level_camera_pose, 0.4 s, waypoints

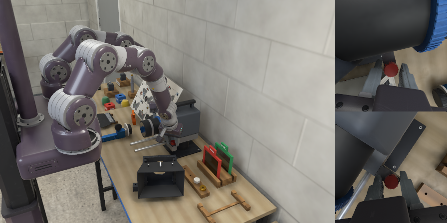R 32 717 1060, 13 92 36, 94 0 -34, 33. L -36 717 1204, 0 97 -25, -100 -1 -5, 33. Base. Camera 823, 0 47 88, 100 -1 0
R508679515513592536594500466033 L491679551500597475400499495033 B500500500

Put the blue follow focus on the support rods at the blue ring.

R508672512508592537598500478033 L490674552501597477402497482033
